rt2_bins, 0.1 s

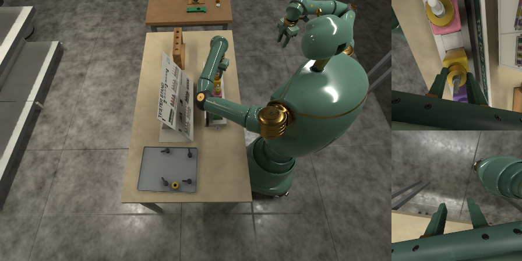R 361 -314 223, 0 0 -100, -94 35 0, 40. L 507 64 148, -1 0 -100, 94 35 -1, 35. Base. Camera -18 704 1071, 34 -30 -89, -70 -71 -3

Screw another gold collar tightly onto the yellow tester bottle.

0 128 128 128 128 128 128 163 128 128 128 128 129 128 139 128 128 128
